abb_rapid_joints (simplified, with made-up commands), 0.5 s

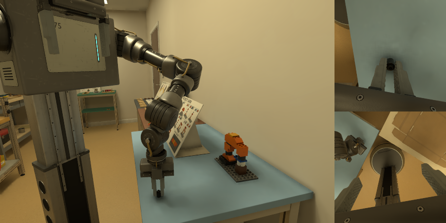R joints 141 21 -109 131 -58 36 -158, 363 -133 486, 0 0 -100, 0 -100 0, 110. L joints 69 5 -116 90 -63 -21 -61, 404 58 21, 0 0 -100, 82 57 0, 15. Torso joints 927. Camera 739 -378 439, -53 81 -23, 84 54 -3
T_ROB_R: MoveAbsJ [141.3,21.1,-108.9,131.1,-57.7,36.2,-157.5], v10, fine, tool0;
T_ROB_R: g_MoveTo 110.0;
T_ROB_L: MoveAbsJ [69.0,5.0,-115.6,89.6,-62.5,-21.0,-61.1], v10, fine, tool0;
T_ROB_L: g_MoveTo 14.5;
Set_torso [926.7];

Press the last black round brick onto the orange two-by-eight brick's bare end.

T_ROB_R: MoveAbsJ [141.2,21.0,-108.9,131.0,-57.7,36.2,-157.5], v10, fine, tool0;
T_ROB_L: MoveAbsJ [75.9,12.7,-112.7,94.6,-65.4,-15.6,-62.8], v200, fine, tool0;
T_ROB_L: g_MoveTo 6.9;
